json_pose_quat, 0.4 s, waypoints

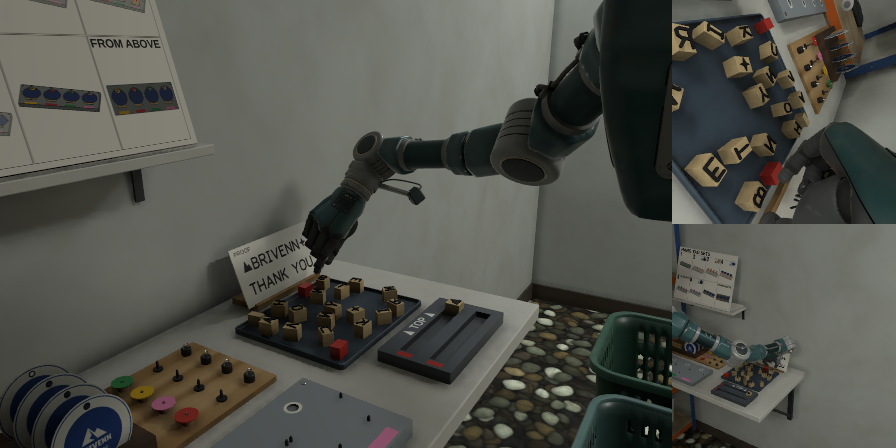R 582 -405 57, 41 4 -91, -10 99 0, 17, tips 15 24 124, 15 70 125, 6 44 74, -10 40 66, -21 39 59. Base. Camera 87 390 412, 49 -83 -29, -87 -50 -3
{"arm": {"position": [0.582, -0.405, 0.057], "rotation": [0.212, -0.051, 0.976, 0.011], "gripper": 0.017, "thumb": [0.015, 0.024, 0.124], "index": [0.015, 0.070, 0.125], "middle": [0.006, 0.044, 0.074], "ring": [-0.010, 0.040, 0.066], "little": [-0.021, 0.039, 0.059]}, "base": [0.000, 0.000, 0.000]}

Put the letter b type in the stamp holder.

{"arm": {"position": [0.585, -0.404, 0.029], "rotation": [0.217, -0.061, 0.974, 0.012], "thumb": [0.015, 0.024, 0.125], "index": [0.015, 0.069, 0.125], "ring": [-0.010, 0.041, 0.065]}}
